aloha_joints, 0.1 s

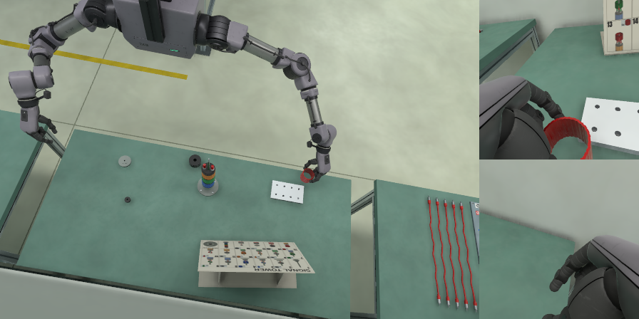R joints 1 56 130 52 -75 48, 466 -352 282, 0 33 -94, 99 -13 -4, 15, tips 15 26 125, 22 68 126, 5 43 74, -11 40 66, -27 37 59. L joints -23 72 62 119 -27 -12, 335 733 73, 20 -33 -92, -81 -58 3, 34, tips 13 -11 124, 23 -77 126, 5 -43 68, -11 -40 61, -27 -37 55. Torso joints 481. Base. Camera 955 352 1452, -42 3 -91, -15 98 10
[-0.398, 1.250, 1.089, 2.072, -0.468, -0.213, 0.36, 0.013, -0.011, 0.124, 0.023, -0.077, 0.126, 0.005, -0.043, 0.068, -0.011, -0.040, 0.061, -0.027, -0.037, 0.055, 0.024, 0.970, 2.266, 0.899, -1.315, 0.846, 0.16, 0.015, 0.026, 0.125, 0.022, 0.068, 0.126, 0.005, 0.043, 0.074, -0.011, 0.040, 0.066, -0.027, 0.037, 0.059, 0.481, 0.000, 0.000, 0.000]

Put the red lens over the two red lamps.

[-0.468, 1.351, 1.194, 2.197, -0.488, -0.206, 0.20, 0.016, -0.029, 0.122, 0.021, -0.060, 0.122, 0.005, -0.043, 0.066, -0.011, -0.041, 0.058, -0.027, -0.037, 0.054, 0.022, 0.975, 2.266, 0.901, -1.312, 0.848, 0.15, 0.015, 0.025, 0.125, 0.022, 0.067, 0.126, 0.005, 0.043, 0.074, -0.011, 0.040, 0.065, -0.027, 0.037, 0.059, 0.481, 0.000, 0.000, 0.000]
